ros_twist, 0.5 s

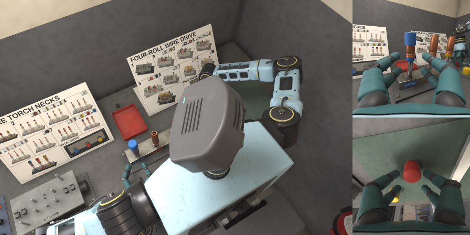R 400 -264 32, -26 3 -97, -13 -99 0, 45, tips 18 -30 131, 19 31 131, -19 30 131, -19 -31 131. L 290 150 120, 90 -38 22, -39 -92 0, 42, tips 19 29 131, 19 -30 132, -19 -29 131, -19 29 131. Base. Camera -88 165 1079, 45 -23 -86, -49 -87 -2

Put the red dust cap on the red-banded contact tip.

right_twist: {linear: {x: 0.000, y: 0.000, z: 0.000}, angular: {x: 0.00, y: 0.00, z: 0.00}}
right_gripper: {position: 0.028}
right_thumb: {thumb_x: 0.000, thumb_y: 0.011, thumb_z: 0.000}
right_index: {index_x: 0.000, index_y: -0.006, index_z: 0.000}
right_middle: {middle_x: 0.000, middle_y: -0.010, middle_z: 0.000}
right_ring: {ring_x: 0.000, ring_y: 0.010, ring_z: 0.000}
left_twist: {linear: {x: 0.000, y: 0.000, z: 0.000}, angular: {x: 0.00, y: 0.00, z: 0.00}}
left_gripper: {position: 0.042}
left_thumb: {thumb_x: 0.000, thumb_y: 0.000, thumb_z: 0.000}
left_index: {index_x: 0.000, index_y: 0.000, index_z: 0.000}
left_middle: {middle_x: 0.000, middle_y: 0.000, middle_z: 0.000}
left_ring: {ring_x: 0.000, ring_y: 0.000, ring_z: 0.000}
cmd_vel: {linear: {x: 0.000, y: 0.000}, angular: {z: 0.000}}
